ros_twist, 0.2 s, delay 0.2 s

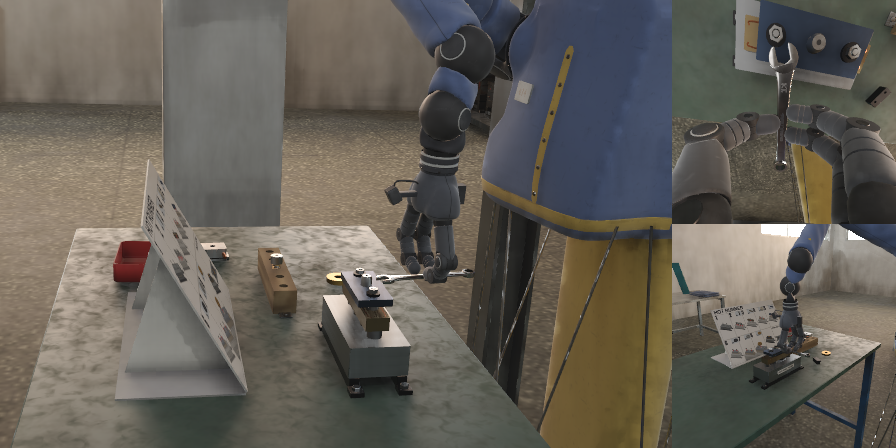R 540 270 152, 0 -6 -100, -8 -100 6, 6, tips 0 -16 159, 15 12 160, -15 12 160. Base. Camera 1184 1356 604, -39 -88 -29, -92 39 5

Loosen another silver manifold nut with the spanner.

twist: {linear: {x: -0.036, y: -0.162, z: 0.023}, angular: {x: 0.05, y: 0.00, z: -0.11}}
gripper: {position: 0.000}
thumb: {thumb_x: 0.000, thumb_y: 0.000, thumb_z: 0.000}
index: {index_x: 0.000, index_y: 0.000, index_z: 0.000}
middle: {middle_x: 0.000, middle_y: 0.000, middle_z: 0.000}
cmd_vel: {linear: {x: 0.000, y: 0.000}, angular: {z: 0.00}}
